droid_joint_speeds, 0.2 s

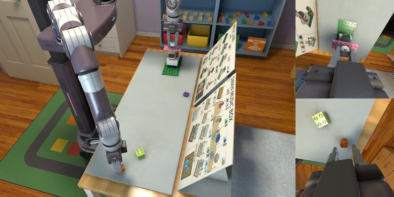R joints 49 81 -4 72 -1 31 -75, 383 -564 70, 0 -1 -100, 44 -90 1, 45. L joints -6 39 22 97 0 23 -81, 449 146 188, -1 0 -100, -100 -5 1, 30. Torso joints 810. Base. Camera 674 -967 873, -24 67 -70, 96 28 -6

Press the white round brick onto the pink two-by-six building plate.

[0.00, 0.00, 0.00, -0.01, 0.00, 0.00, 0.00, 0.52, 0.00, 0.00, 0.00, 0.00, 0.00, 0.00, 0.00, 1.00, 0.000, 0.000, 0.000, 0.00]
